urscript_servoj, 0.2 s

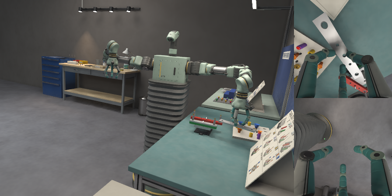R joints 126 88 -99 129 -127 142 -102, 283 -420 270, 0 0 -100, 1 -100 0, 63, tips 0 -39 147, 34 20 147, -34 20 147. L joints 99 66 -108 72 -114 98 -49, 493 549 127, 0 1 -100, 91 -41 0, 37, tips 0 18 149, 26 -16 146, -26 -16 145. Torso joints 408. Base. Camera 1818 453 513, -92 -33 -23, -36 93 7
servoj([2.1972, 1.5413, -1.7211, 2.2596, -2.2102, 2.4793, -1.7737]) # right
rq_move(143) # right
set_thumb([0.000, -0.039, 0.147]) # right
set_index([0.034, 0.020, 0.147]) # right
set_middle([-0.034, 0.020, 0.147]) # right
servoj([1.7283, 1.1568, -1.8867, 1.2529, -1.9851, 1.7124, -0.8622]) # left
rq_move(189) # left
set_thumb([0.000, 0.018, 0.149]) # left
set_index([0.026, -0.016, 0.146]) # left
set_middle([-0.026, -0.016, 0.145]) # left
set_torso([0.408])
set_base([0.000, 0.000, 0.0000])

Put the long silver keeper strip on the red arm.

set_thumb([0.000, -0.040, 0.147]) # right
set_middle([-0.034, 0.019, 0.147]) # right
servoj([1.8334, 1.2132, -1.8954, 1.4529, -2.0570, 1.8399, -0.7160]) # left
rq_move(215) # left
set_thumb([0.000, -0.001, 0.140]) # left
set_index([0.023, -0.003, 0.143]) # left
set_middle([-0.022, -0.003, 0.142]) # left
set_base([0.000, 0.000, -0.0001])
